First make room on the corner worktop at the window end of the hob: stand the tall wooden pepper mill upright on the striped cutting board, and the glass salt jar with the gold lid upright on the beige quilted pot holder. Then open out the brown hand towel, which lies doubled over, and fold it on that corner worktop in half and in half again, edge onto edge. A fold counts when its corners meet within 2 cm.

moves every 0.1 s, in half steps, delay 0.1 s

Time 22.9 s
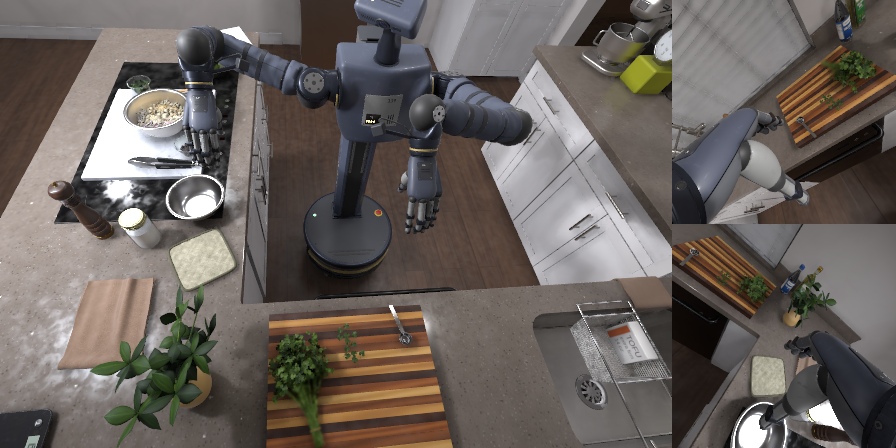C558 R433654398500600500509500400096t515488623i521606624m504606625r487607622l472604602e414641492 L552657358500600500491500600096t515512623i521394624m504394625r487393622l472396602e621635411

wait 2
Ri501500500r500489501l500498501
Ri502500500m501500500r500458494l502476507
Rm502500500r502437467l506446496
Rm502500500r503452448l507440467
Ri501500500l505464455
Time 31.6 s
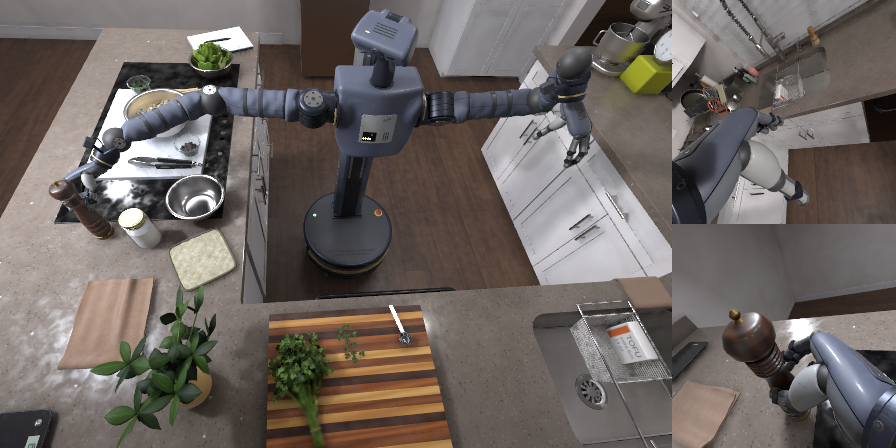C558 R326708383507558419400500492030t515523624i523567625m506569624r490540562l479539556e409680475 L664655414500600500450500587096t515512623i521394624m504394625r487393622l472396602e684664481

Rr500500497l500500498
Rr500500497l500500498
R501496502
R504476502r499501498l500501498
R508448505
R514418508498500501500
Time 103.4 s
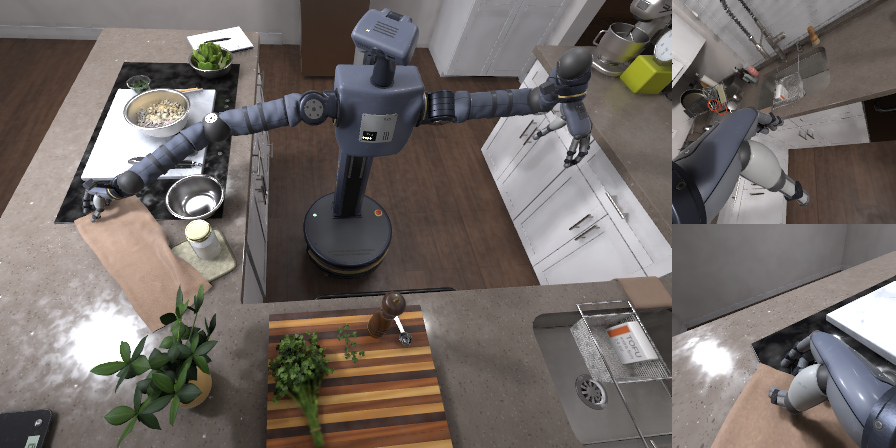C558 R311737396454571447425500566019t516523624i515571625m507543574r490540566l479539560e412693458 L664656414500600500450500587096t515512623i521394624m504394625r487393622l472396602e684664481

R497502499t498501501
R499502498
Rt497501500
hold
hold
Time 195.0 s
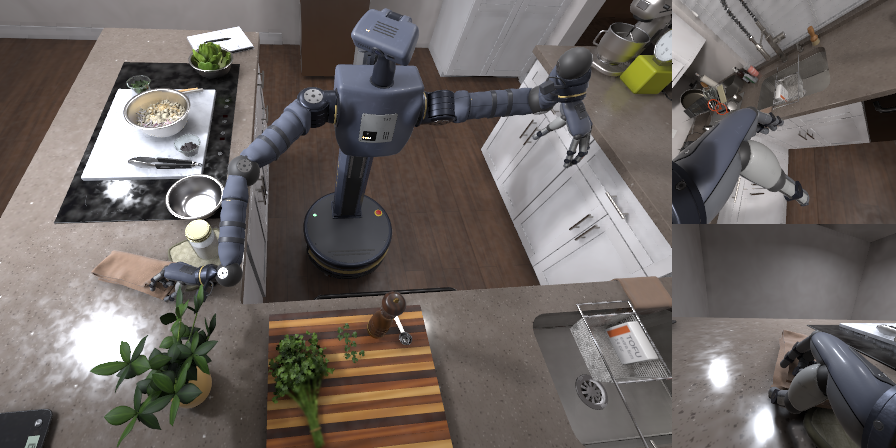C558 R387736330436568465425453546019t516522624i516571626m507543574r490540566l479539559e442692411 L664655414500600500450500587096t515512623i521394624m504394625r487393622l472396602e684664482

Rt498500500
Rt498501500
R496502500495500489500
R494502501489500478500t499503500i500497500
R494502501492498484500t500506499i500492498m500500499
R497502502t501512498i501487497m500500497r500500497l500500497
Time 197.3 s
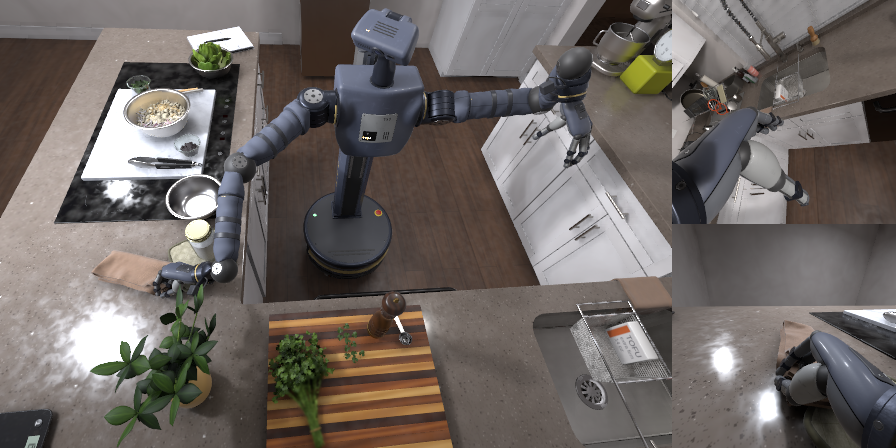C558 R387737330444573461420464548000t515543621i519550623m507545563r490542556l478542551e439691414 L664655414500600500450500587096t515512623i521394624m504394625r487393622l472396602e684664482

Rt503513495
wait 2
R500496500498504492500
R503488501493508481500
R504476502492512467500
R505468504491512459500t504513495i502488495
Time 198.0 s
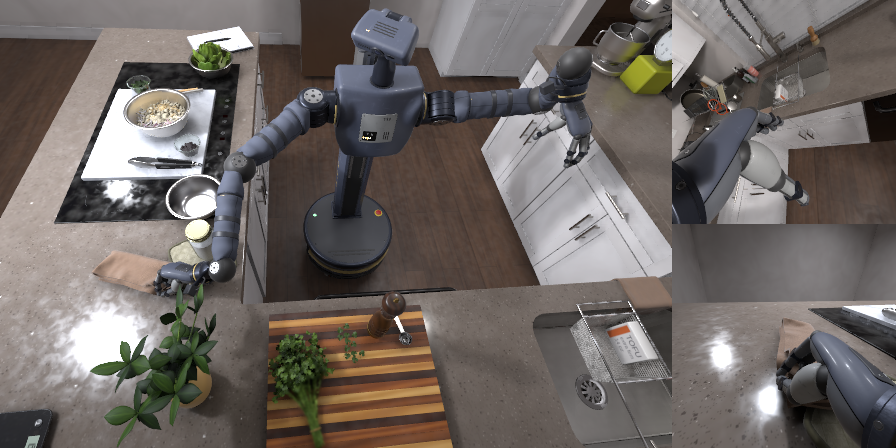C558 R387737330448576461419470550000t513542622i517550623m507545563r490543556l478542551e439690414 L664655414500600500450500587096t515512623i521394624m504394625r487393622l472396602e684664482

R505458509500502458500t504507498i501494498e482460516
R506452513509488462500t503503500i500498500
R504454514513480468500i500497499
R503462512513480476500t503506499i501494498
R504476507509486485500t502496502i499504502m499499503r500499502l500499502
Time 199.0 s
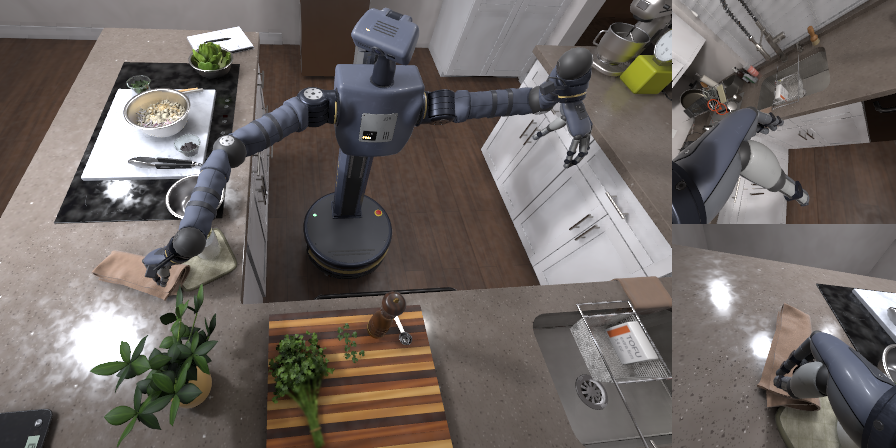C558 R391723333488593466409503542000t515541625i517553626m506544574r490540566l479539560e433680419 L664656414500600500450500587096t515512623i521394624m504394625r487393622l472396602e684664482

Rt501505499i501494499m500500497r500500497l501500497
Rt501504499i501495499m500500497r500500497l501500497e503476501
Ri501496499m500500497r500500497
Rm500500497r500501498l500501499e504474500
Rl500501499
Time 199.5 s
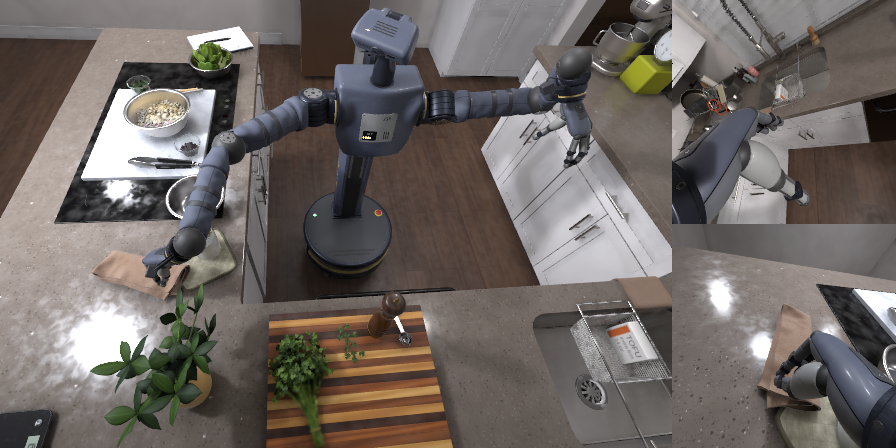C558 R391723333487593466409503542000t515541624i517552626m506544569r490540561l479539555e433676419 L664656414500600500450500587096t515512623i521394624m504394625r487393622l472396602e684664482

Rt501504498e507474496
hold
hold
hold
hold
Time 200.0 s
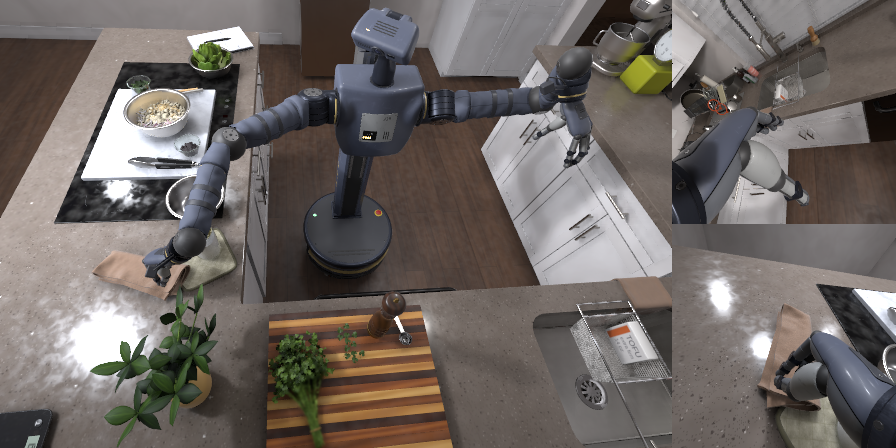C558 R391723333487593466409503542000t515541624i517552626m506544568r490541560l479540555e434671418 L664655414500600500450500587096t515512623i521394624m504394625r487393622l472396602e684664482

R495504499501498502500t500502499i500498499m500500501
R488506496503496505500t500492500i499509501m500500503r500500502l500500502
R487508494502494508500t500480501i498524502m500500505r500499505
R487510494502494508500t500477500i498525500m500500505
R485510495502496508500m500500502r500500502l500500502
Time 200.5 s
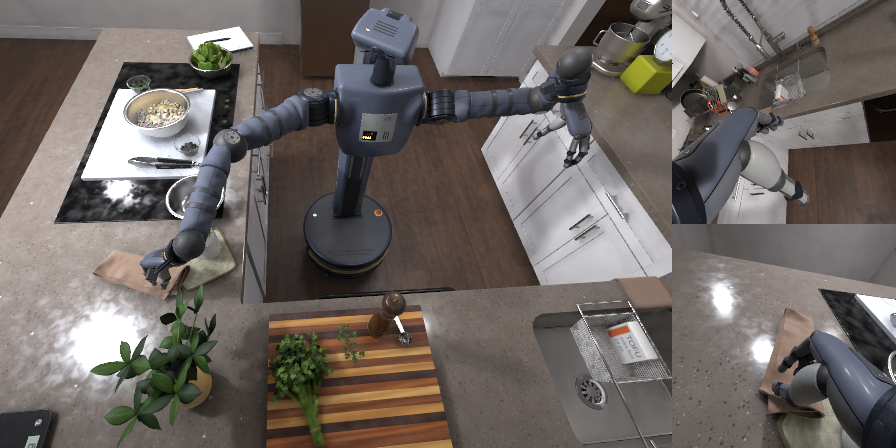C558 R388725332485593467408499539013t515527625i515568627m506544572r490540564l479540556e435672417 L664656414500600500450500587096t515512623i521394624m504394625r487393622l472396602e684664482

R485508495502496508500m500500502r500500502
R488510496502494508500m500500501l500500502
R491512496501496506500i500500499
R491512496501496506500i500499500l500499501
R491512496501496506500
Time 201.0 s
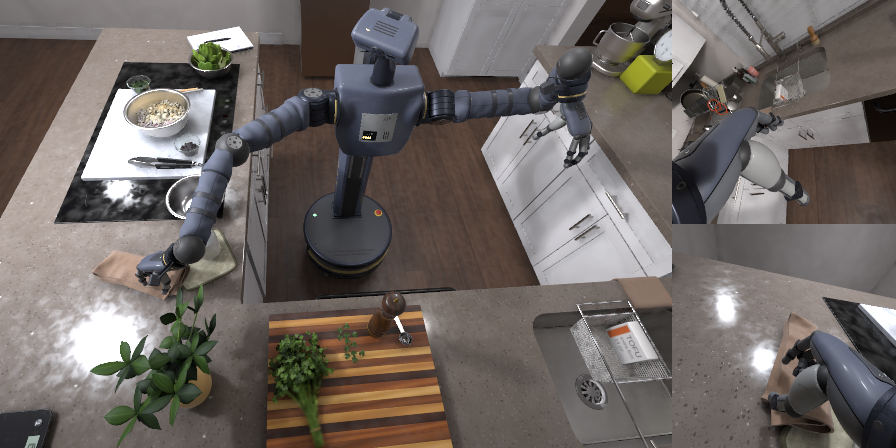C558 R385728331480593468407492536030t515516624i515578625m506543574r490540566l479540559e436675416 L664655414500600500450500587096t515512623i521394624m504394625r487393622l472396602e684664482

R493514497t500501501i500499500
R495514496501498502500
R496514498501498502500
R497514499502498503500
R497508499
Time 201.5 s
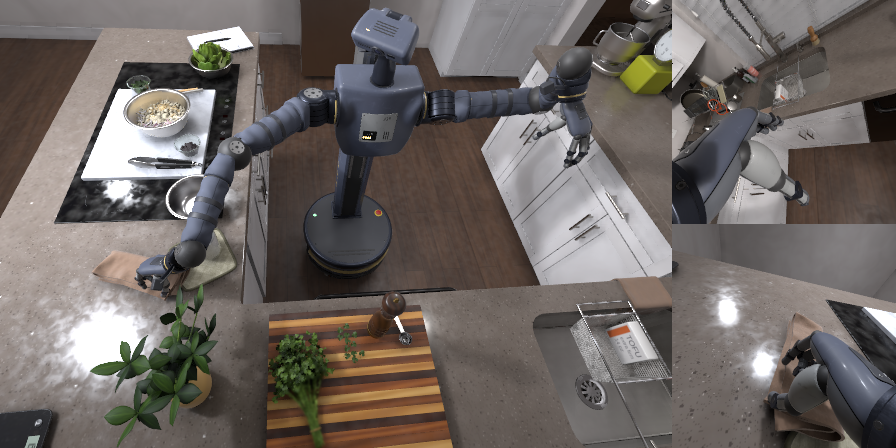C558 R383732330478593469406489533028t515517625i515577625m506543574r490540566l478539559e437677414 L664655414500600500450500587096t515512623i521394624m504394625r487393622l472396602e684664482

hold
R500500500
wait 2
R499504498
R495506496498500501500
R497508495
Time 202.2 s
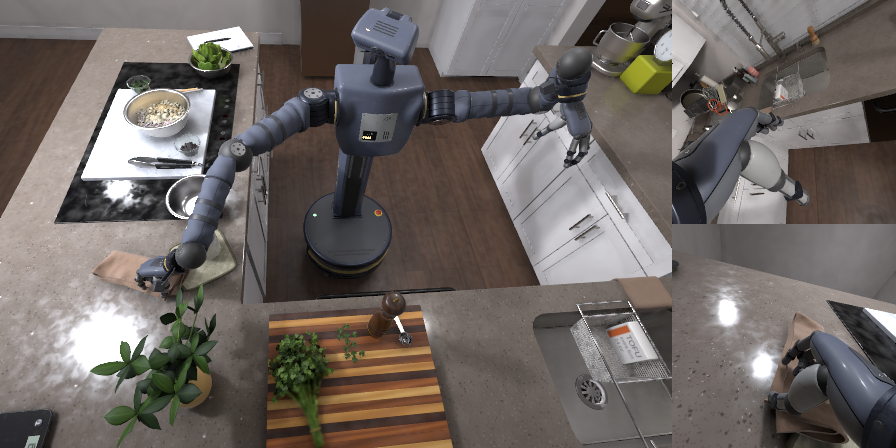C558 R383733330477592469406488533028t515517625i515577625m506543574r490540566l478539559e438678414 L664655414500600500450500587096t515512623i521394624m504394625r487393622l472396602e684664482

R499508498
R500506500
R498506501
R500506500
R500508500
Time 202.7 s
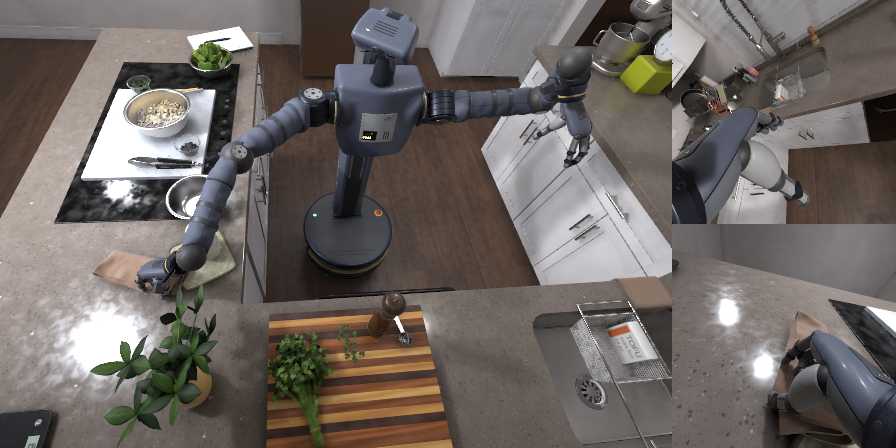C558 R382735330477592469406488533028t515517625i515577625m506543574r490540566l478539559e439680413 L664655414500600500450500587096t515512623i521394624m504394625r487393622l472396602e684664482

R500508500
R500506500
R500504500
R500504500
hold
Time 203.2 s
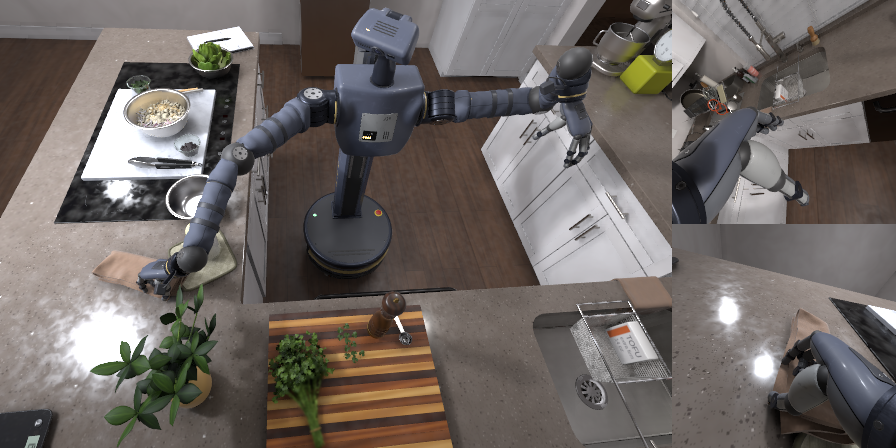C558 R382737329477592469406488533028t515517625i515577625m506543574r490540566l478539559e439681413 L664655414500600500450500587096t515512623i521394624m504394625r487393622l472396602e684664482

hold
hold
Rt501500499
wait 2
Rt500499500
R498502501499502498500
R498502501499502494500
R498504501498500492500
R498504501496500490500t500499501
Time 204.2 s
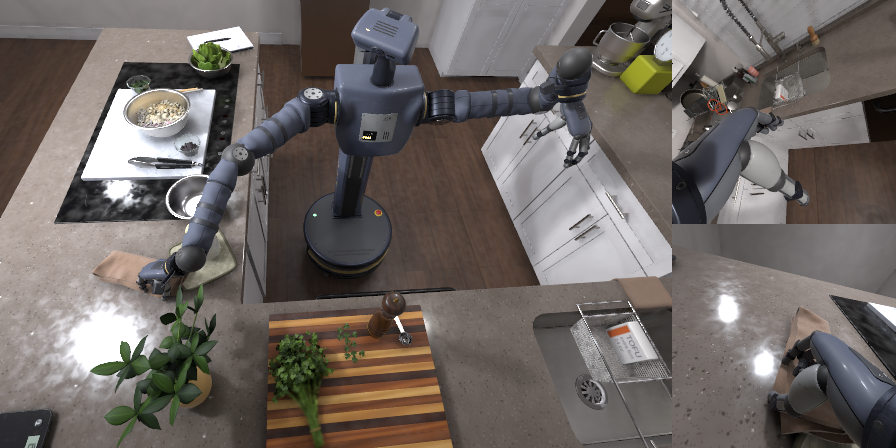C558 R382737329479593468406491534028t515517624i515577625m506543574r490540566l478539559e439681413 L664655414500600500450500587096t515512623i521394624m504394625r487393622l472396602e684664482

R498504501498500492500
hold
Rt499500500
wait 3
R501504497
Rt499501500
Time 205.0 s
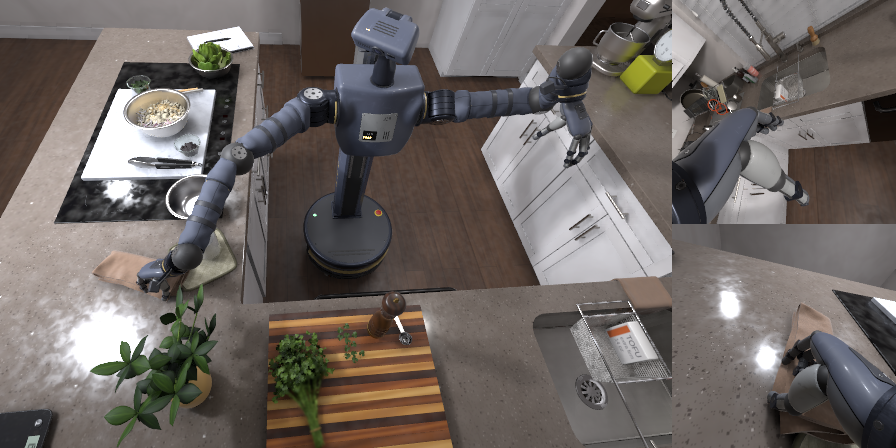C558 R382737330483593467406495534028t515517625i515577625m506543574r490540566l478539559e439681413 L664655414500600500450500587096t515512623i521394624m504394625r487393622l472396602e684664482

Rt500509499i501492499m500500499r500501499
R497504499501500502500t501517497i502484497m500500497r500500497l501500497
Rt501522495i502478495
R496502500t501518495i501482495m500500497r500500497
R497500502501500502500t501512497i501488497m500500497r500500497l501501498
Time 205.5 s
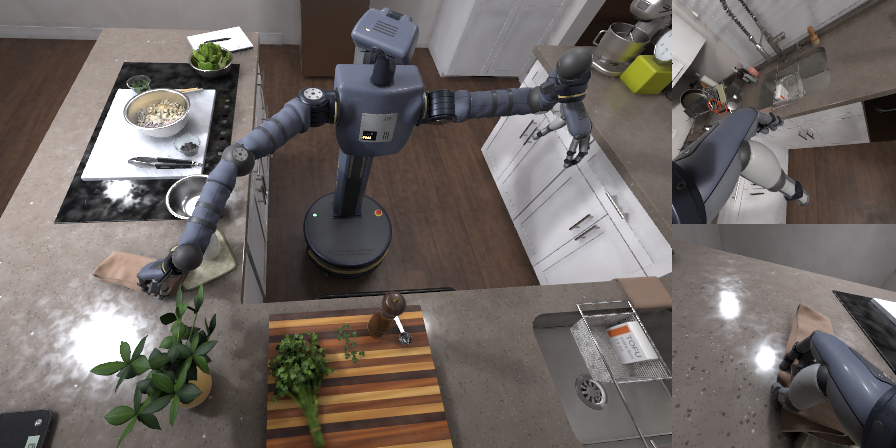C558 R382738329482593468406494534000t516536621i517558622m506543571r491540564l479539557e439682413 L664655414500600500450500587096t515512623i521394624m504394625r487393622l472396602e684664482

R497500502t501508498m500500497r500500497l501501498
Ri501494499m500500497r500500497l500500498
R496500500499500503500t501509497i501492498m500500497r500500497l500500498
Rt501508498i501493498m500500497l500500498
R497500502501500502500t501510497i501491497m500500497r499501498l500501498
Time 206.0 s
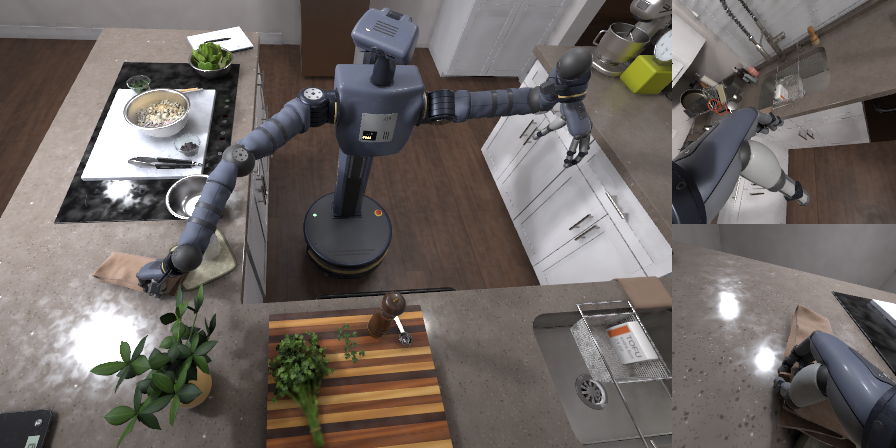C558 R381738330481593468406492534000t516538621i517555622m506543567r491540560l479540554e439682413 L664655414500600500450500587096t515512623i521394624m504394625r487393622l472396602e684664482

R497500502501500502500t501513496i502489496m500501498r499501498
R497500502501500502500m500501498l500501499
R497500502501500502500t501514495i502488495r500501499l500501499
R495500503t502515495i502487495m500501499
R495500503501500502500r500501499
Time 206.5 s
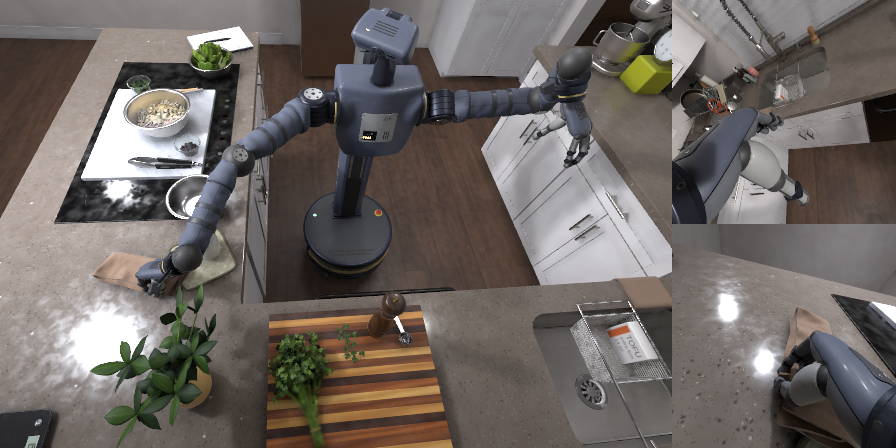C558 R380738330480593468406491533000t515538622i517555623m506545563r490541557l478541551e439682413 L664655414500600500450500587096t515512623i521394624m504394625r487393622l472396602e684664482

Rr500501499
R497500502501500502500t502515494i503486494
R496500500r500501499
Ri502485494
hold
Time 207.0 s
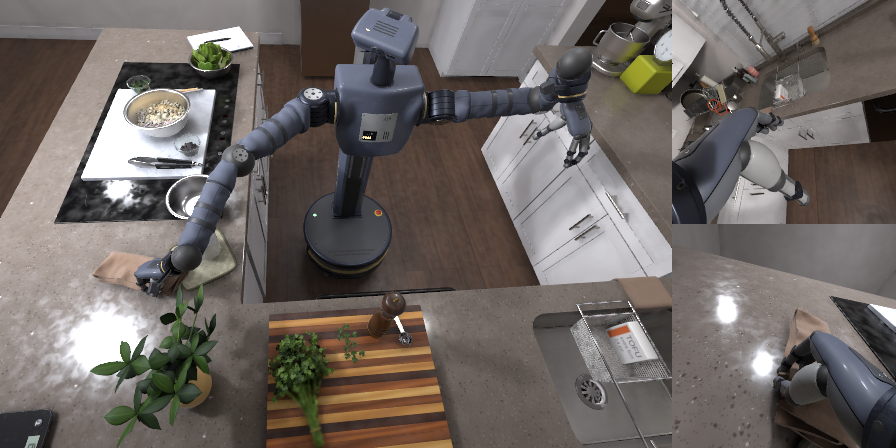C558 R379738331478593469406489533000t516538623i518555623m506545563r490542556l478542551e440682412 L664655414500600500450500587096t515512623i521394624m504394625r487393622l472396602e684664482

Rt501516494
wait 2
R503486501
R503472501i503485494e496476505 Le500500500
R503464501
R504466500t502517494
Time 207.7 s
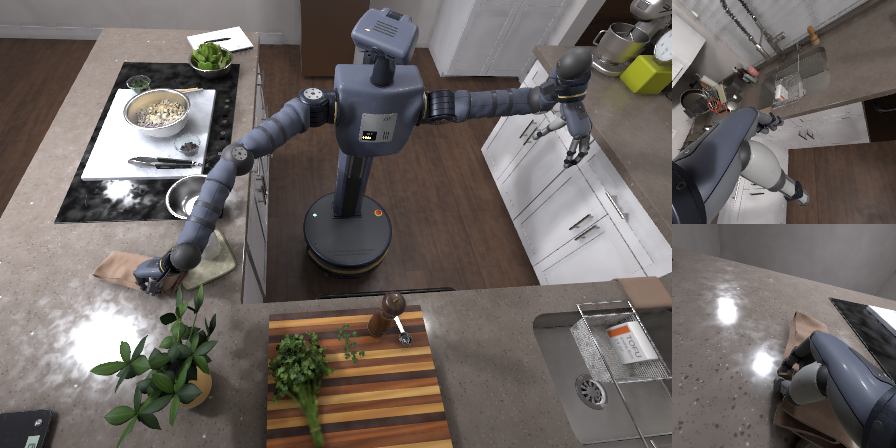C558 R379735331478593469406489533000t515538623i517555623m506545562r490543556l478542551e439680413 L664655414500600500450500587096t515512623i521394624m504394625r487393622l472396602e684664482

R503478501i501485494
R500494500i501484493
Rt502518493
hold
hold
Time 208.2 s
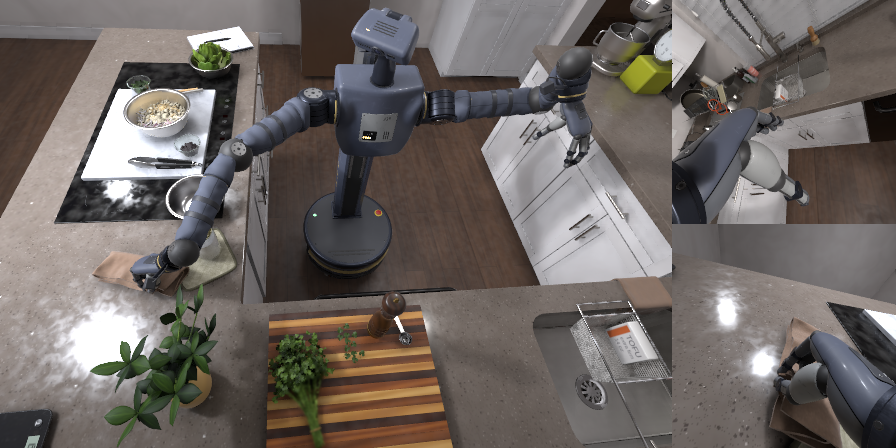C558 R380730331479593469406489533000t515539623i516555624m506545562r490543556l478542551e438677413 L664655414500600500450500587096t515512623i521394624m504394625r487393622l472396602e684664482

R502492503
R506482506499500498500
R508474509498500497500
R506474510500500496500
R506474510500500496500
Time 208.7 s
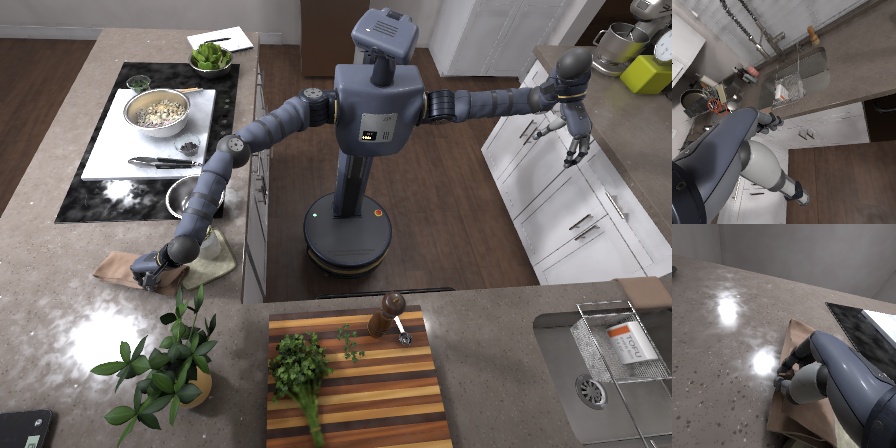C558 R381727331480593469406491533000t515539623i516555624m506545562r490543556l478542551e436675416 L664655414500600500450500587096t515512623i521394624m504394625r487393622l472396602e684664482

R508474509499500494500
R506480506
hold
hold
hold
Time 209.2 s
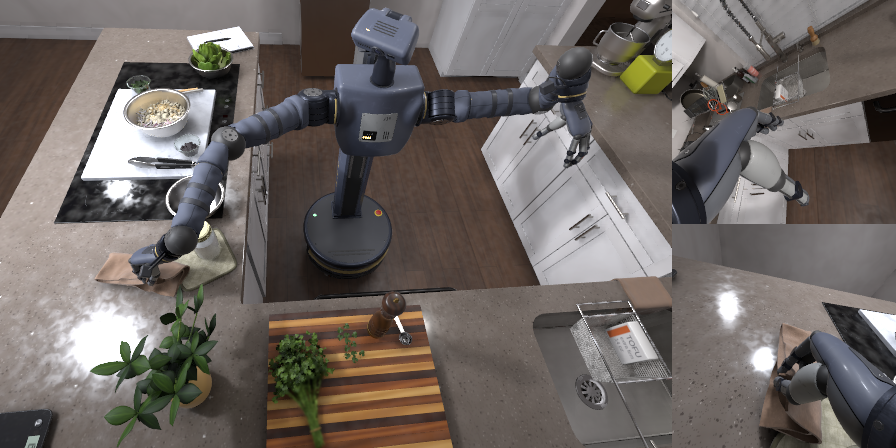C558 R382722333483593468406494533000t515538623i516555624m506545562r490543556l478542551e433672419 L664655414500600500450500587096t515512623i521394624m504394625r487393622l472396602e684664482

R503512498501496502500
R506522494500492504500
R506526494501490506500
R507526493500490504500
R506524494502492503500
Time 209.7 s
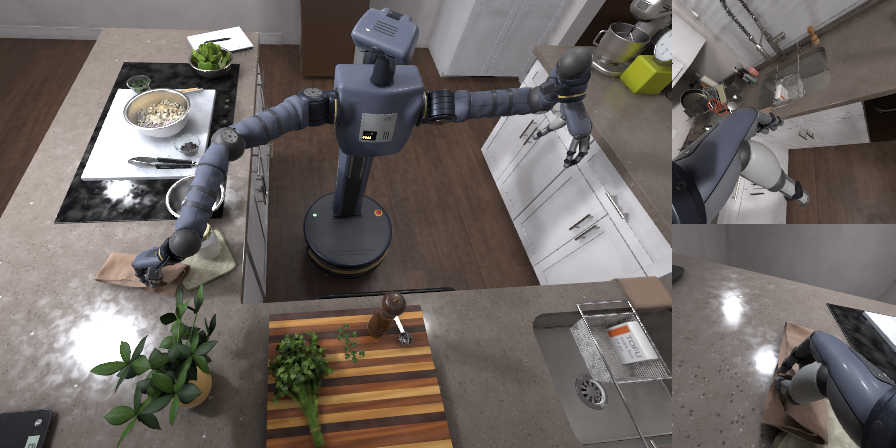C558 R383726332482593468405491529000t515538623i516555624m506545562r490543556l478542551e433673419 L664655414500600500450500587096t515512623i521394624m504394625r487393622l472396602e684664482

R504522495502494503500
R502522496502494503500
R503520498499494503500
R502512499
hold
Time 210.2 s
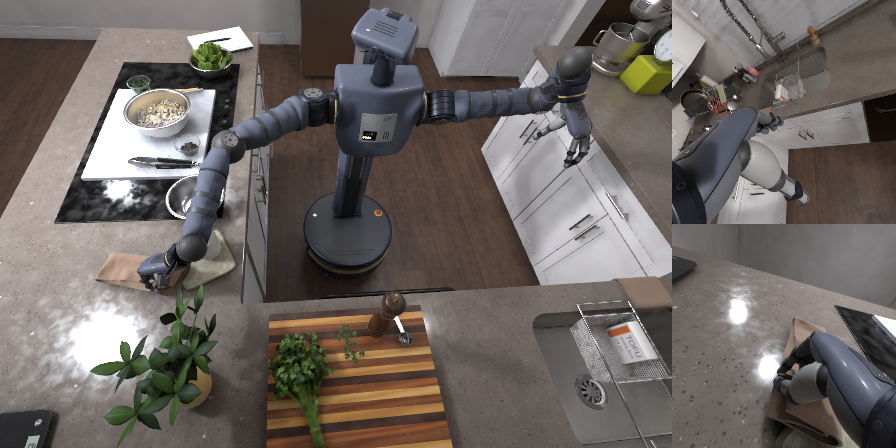C558 R384732331481593468403488523000t515539623i516555624m506545562r490543556l478542551e432675419 L664656414500600500450500587096t515512623i521394624m504394625r487393622l472396602e684664482

hold
hold
hold
R506500499
R512500497t501512496i502489496m500500502r500499502l500499501
R512500497t500501499i500499500m500499506r500498506l500499503e505492492
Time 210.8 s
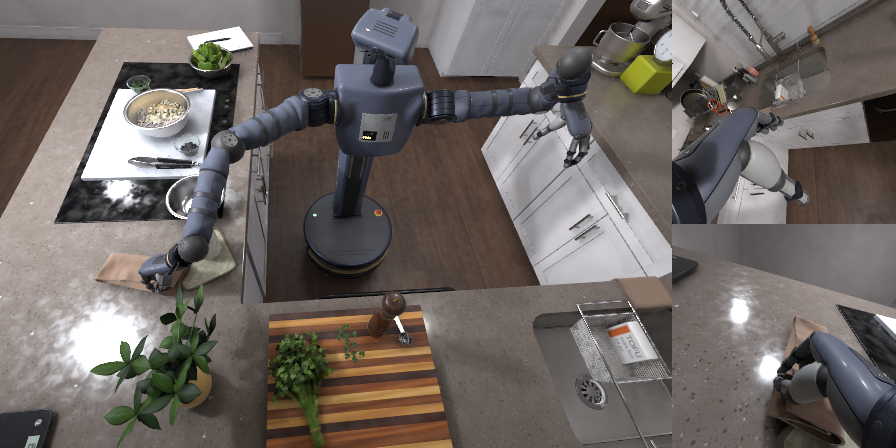C558 R385732331481593467403488522000t515538623i516555624m506545563r490543556l478541551e432676419 L664655414500600500450500587096t515512623i521394624m504394625r487393622l472396602e684664482

R511500498t500493501i499507501m500497508r500497506l501498507
R509498499t500490501i499511501m500499508r500499507l500499504
R506498499i499509501
R506498499t500492500i499508500m500500502r500501503l500500502
R506498499t500496500i500503500m500500502l501499503
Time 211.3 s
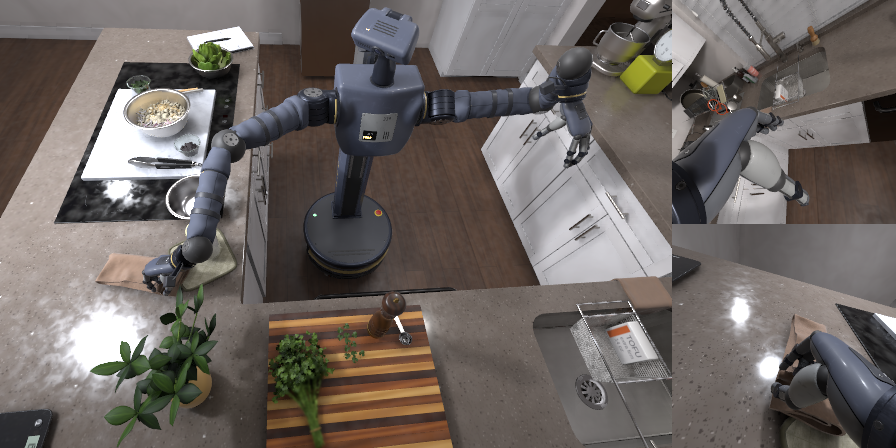C558 R388732330481593467403488522012t515528624i515566625m507543573r490540565l478539557e433674419 L664655414500600500450500587096t515512623i521394624m504394625r487393622l472396602e684664482

R506496499t500496500i500504500
R504492500
R502486503502500499500t500498500
R500480507501500497500
R498474513499500494500
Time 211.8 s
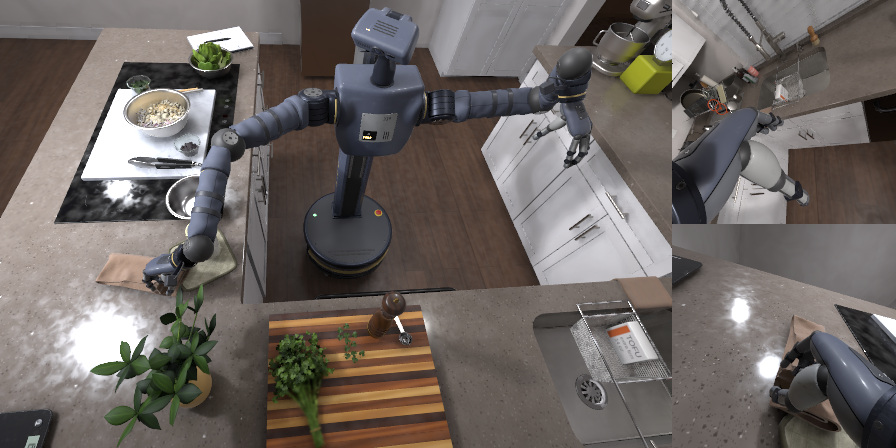C558 R389730330482593468403489522018t515524624i515570625m507543574r490541566l479539559e433673419 L664656414500600500450500587096t515512623i521394624m504394625r487393622l472396602e684664482

R499470517498500492500
R498474520499500491500
R499480517499500491500
R499488510499500494500
hold
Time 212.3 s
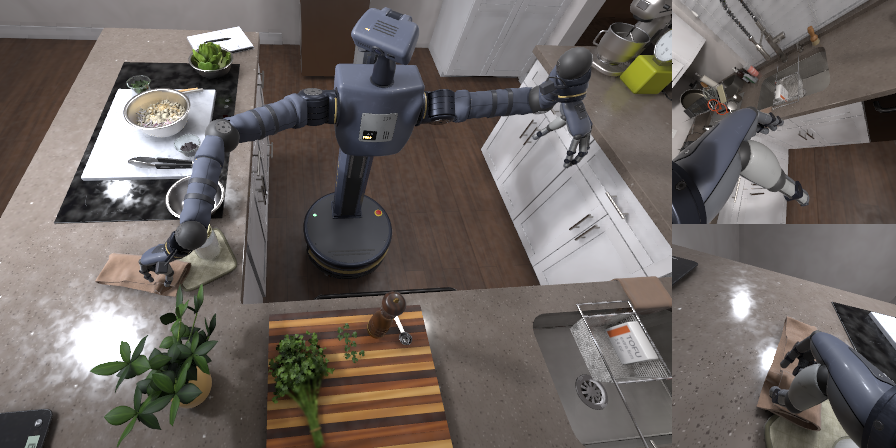C558 R389724335488593466403496522018t515524624i515570625m507543574r490541566l479539559e428670425 L664655414500600500450500587096t515512623i521394624m504394625r487393622l472396602e684664482

hold
hold
R484504496502500499500t500492500i500508500
R470506493502500496500
R464508491503500493500
R466510490
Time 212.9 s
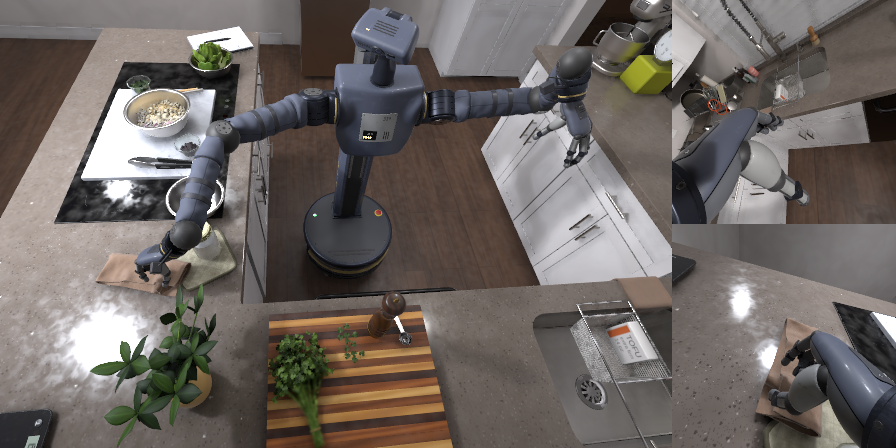C558 R386724334490594467403497522027t515518624i515576625m507543574r490541566l479539559e429671424 L664655414500600500450500587096t515512623i521394624m504394625r487393622l472396602e684664482

R474516492501500497500t500499500
R484520496502500499500
R492524498502500499500
R497524499
R500514500
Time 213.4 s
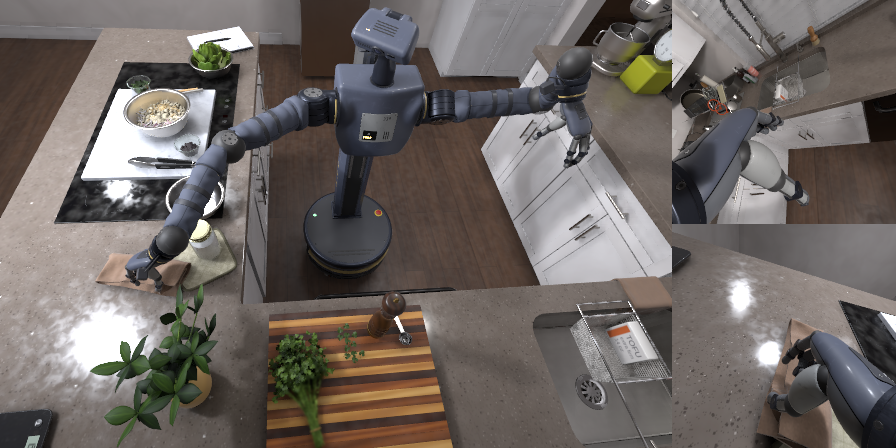C558 R380729332493595469403500522030t515516624i515578625m507543574r490541566l479539559e433675419 L664655414500600500450500587096t515512623i521394624m504394625r487393622l472396602e684664482

R500504500
hold
hold
R498500501
R497502502
R492504502
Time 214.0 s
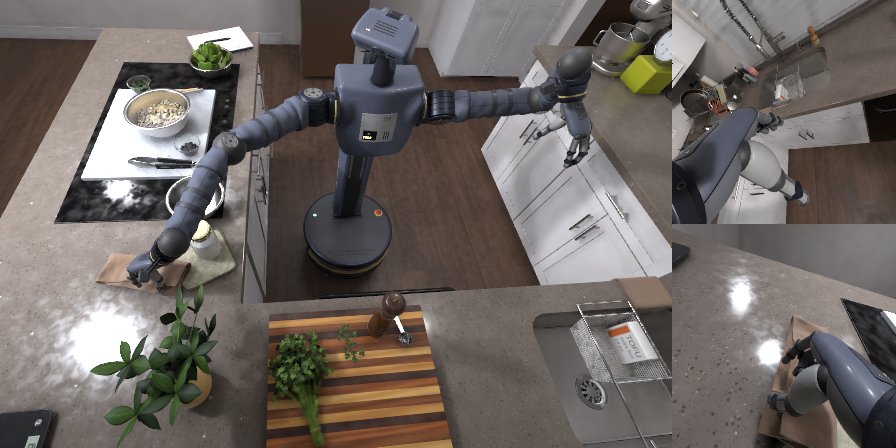C558 R380731332493595469402500522030t515516624i515578625m507543574r490541566l479539559e433676419 L664655414500600500450500587096t515512623i521394624m504394625r487393622l472396602e684664482

R490506504498502501500
R492508502
R492510502
R496510500
R499510498
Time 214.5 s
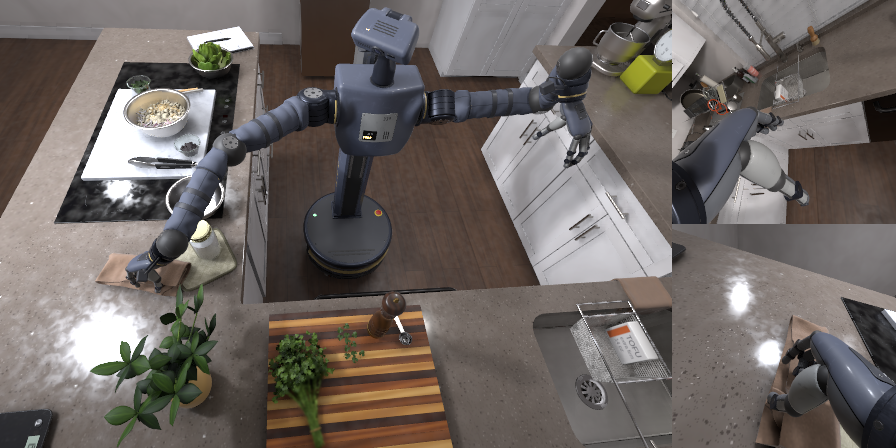C558 R377733333492594468403500523030t515516624i515578625m507543574r490541566l479539559e433678419 L664655414500600500450500587096t515512623i521394624m504394625r487393622l472396602e684664482

R502510499
R502510499
R500508500
R503506501
R503506501
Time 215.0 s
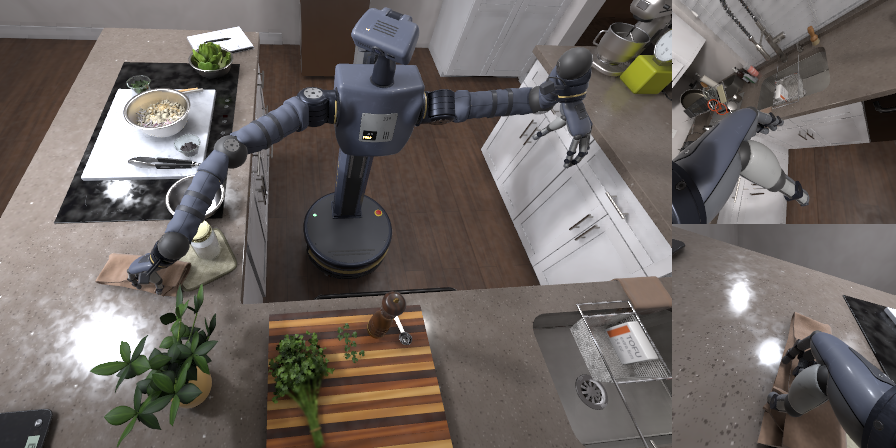C558 R378735333492594468403500523030t515516624i515578625m507543574r490541566l479539559e434679418 L664655414500600500450500587096t515512623i521394624m504394625r487393622l472396602e684664482

R502506499
R500506500
R500506500
Rt500499500
hold
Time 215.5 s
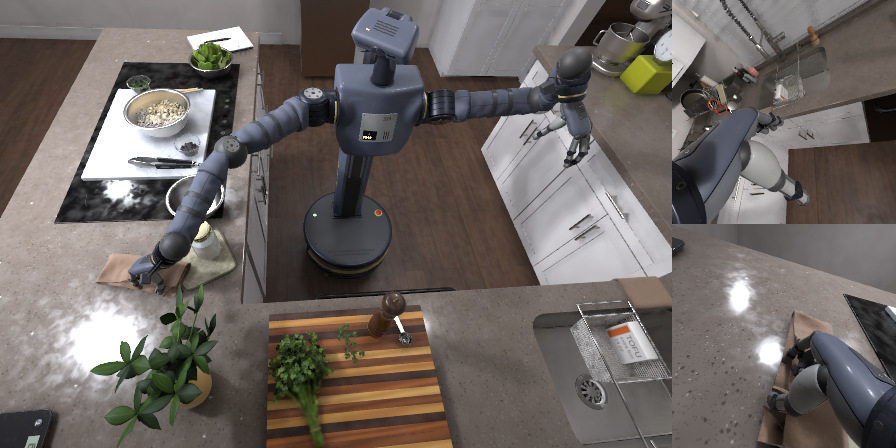C558 R378736333492594468403500523030t515516624i515579625m507543574r490541566l479539559e433679418 L664655414500600500450500587096t515512623i521394624m504394625r487393622l472396602e684664482

hold
R500506500499498494500i499499500
R500506500498498489500t499497500i499502500
Rt499496500
R504506500t499494500i499505500
R506506499t500494500i500505500
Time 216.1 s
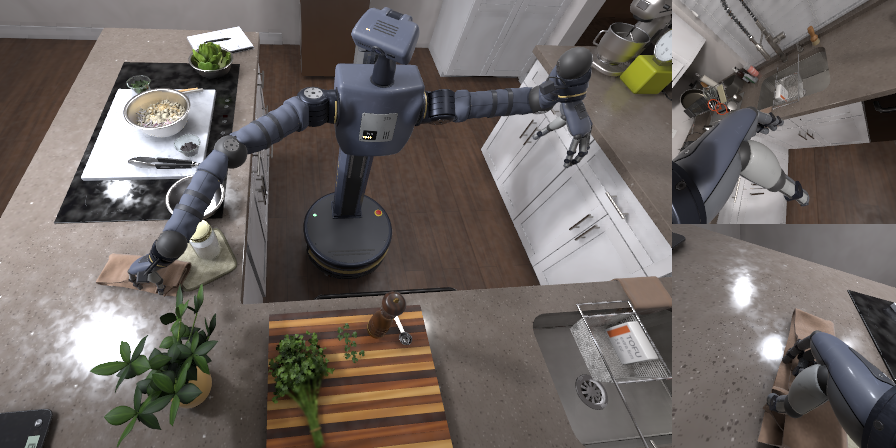C558 R378736333496594467403504522033t515513624i515580625m507543574r490541566l479539559e433680418 L664655414500600500450500587096t515512623i521394624m504394625r487393622l472396602e684664482

R504506500t500494500i500506500
R504506500t500494500i500506500
R504506500t500494500i500507500
R504506500t499493500i499508500
R504506500t499493500i499508500
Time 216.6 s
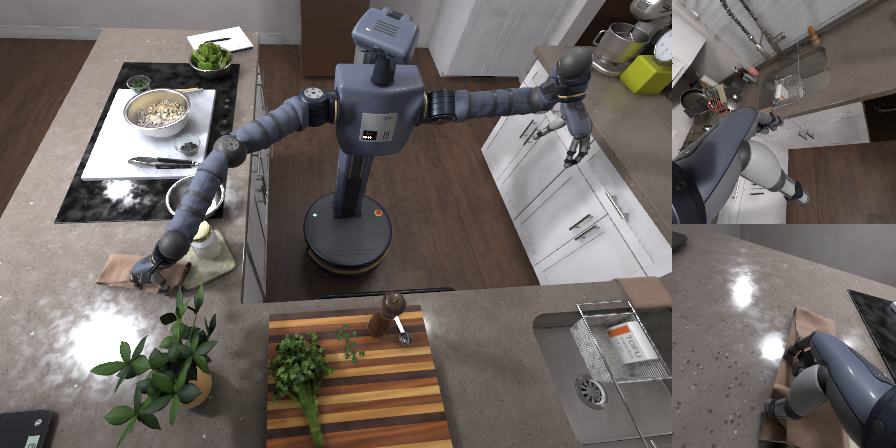C558 R380736332496594467403504522046t515504624i515587625m507543574r490541566l479539559e433679419 L664656414500600500450500587096t515512623i521394624m504394625r487393622l472396602e684664482

R504506500t500497500i499508500e501496497
R503506501t500499500i499509499e501494497
R504506500
R504506500501500497500t500498500i499507499
R503506501i500505499
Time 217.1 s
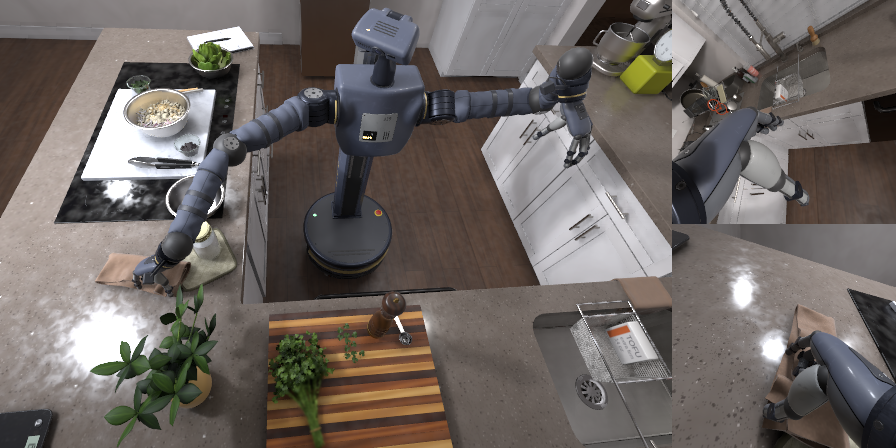C558 R382737332496594467403504522056t515500624i515598625m507543574r490541566l479539559e433678419 L664656414500600500450500587096t515512623i521394624m504394625r487393622l472396602e684664482

R503506501i500502499
Rt500502500i500499500
Rt501507501i500492502m500500499r500500499l500501499
Rt501511501i500487503m500500497r500500497l500500498
Rt500507500i499490502l501500497
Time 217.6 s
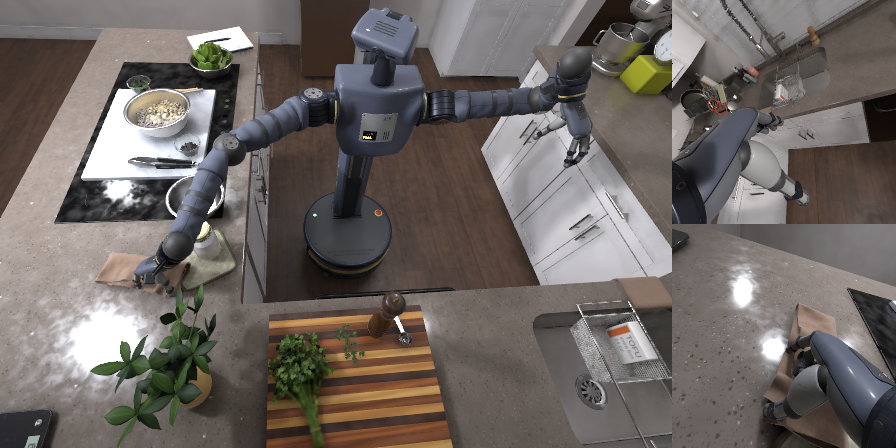C558 R382737332496594467403504522054t515502625i516600625m507544574r490541565l479539559e433678419 L664655414500600500450500587096t515512623i521394624m504394625r487393622l472396602e684664482

Rt500501500i500494501m500500497r500500497l501500497
Rm500500497r500500497
R502504499 L499500498
R502492499t499499500i499497500m499500500r499500500l500500501
R502478499t499501499m500500505r500500505l500500504
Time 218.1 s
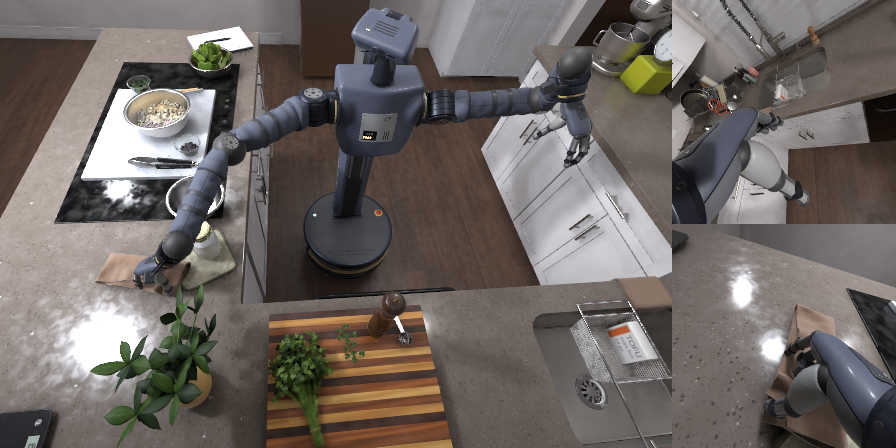C558 R382736333496594467403504522049t515505625i516595626m507544569r490540561l479539555e433678419 L664656414500600500450500587096t515512623i521394624m504394625r487393622l472396602e684664482

R503472501500500500500t500508499i499490499m500500505r500500505
R505472504500500504500t500509500i500490500
R507476507501500506500t500511500i500490500l500500501
R508482509502500508500t500510500i500488500
R507486507502500508500t500509500i500489500
